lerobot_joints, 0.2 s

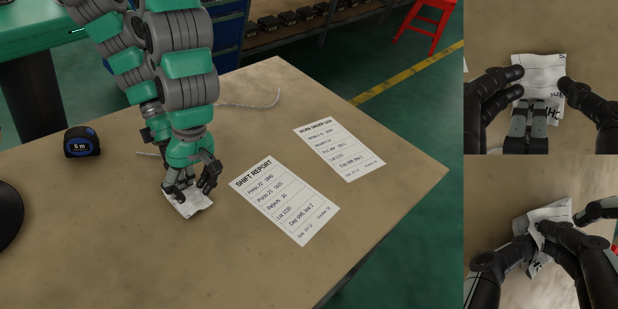R joints -42 15 22 25 53 -14 -55, 753 -16 18, 69 -11 -72, 70 -14 70, 0, tips 0 -6 146, 12 5 147, -12 5 148. L joints -5 24 -10 6 3 26 103, 802 -36 46, 13 2 -99, -19 -98 -4, 34, tips 0 26 145, 12 -25 146, -12 -25 146. Camera 1099 -372 602, -39 60 -70, 74 66 14
{"right_j1.pos": -41.8, "right_j2.pos": 15.2, "right_j3.pos": 22.0, "right_j4.pos": 25.2, "right_j5.pos": 53.2, "right_j6.pos": -13.5, "right_j7.pos": -55.0, "right_grip.pos": 0, "right_thumb_x.pos": 0.0, "right_thumb_y.pos": -6.2, "right_thumb_z.pos": 146.0, "right_index_x.pos": 11.5, "right_index_y.pos": 5.1, "right_index_z.pos": 147.2, "right_middle_x.pos": -11.5, "right_middle_y.pos": 4.6, "right_middle_z.pos": 147.9, "left_j1.pos": -4.6, "left_j2.pos": 23.9, "left_j3.pos": -10.5, "left_j4.pos": 6.0, "left_j5.pos": 2.6, "left_j6.pos": 25.7, "left_j7.pos": 103.4, "left_grip.pos": 27, "left_thumb_x.pos": 0.0, "left_thumb_y.pos": 25.9, "left_thumb_z.pos": 145.4, "left_index_x.pos": 11.5, "left_index_y.pos": -24.6, "left_index_z.pos": 146.2, "left_middle_x.pos": -11.5, "left_middle_y.pos": -25.1, "left_middle_z.pos": 146.4}

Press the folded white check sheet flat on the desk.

{"right_j1.pos": -41.8, "right_j2.pos": 15.3, "right_j3.pos": 22.1, "right_j4.pos": 25.1, "right_j5.pos": 53.1, "right_j6.pos": -13.5, "right_j7.pos": -54.9, "right_grip.pos": 0, "right_thumb_x.pos": 0.0, "right_thumb_y.pos": 4.8, "right_thumb_z.pos": 140.7, "right_index_x.pos": 11.5, "right_index_y.pos": -3.5, "right_index_z.pos": 143.5, "right_middle_x.pos": -11.5, "right_middle_y.pos": -6.2, "right_middle_z.pos": 143.2, "left_j1.pos": -4.9, "left_j2.pos": 23.9, "left_j3.pos": -10.4, "left_j4.pos": 6.0, "left_j5.pos": 2.2, "left_j6.pos": 25.9, "left_j7.pos": 104.6, "left_grip.pos": 27, "left_thumb_x.pos": 0.0, "left_thumb_y.pos": 26.4, "left_thumb_z.pos": 145.3, "left_index_x.pos": 11.5, "left_index_y.pos": -24.7, "left_index_z.pos": 146.1, "left_middle_x.pos": -11.5, "left_middle_y.pos": -24.7, "left_middle_z.pos": 146.4}
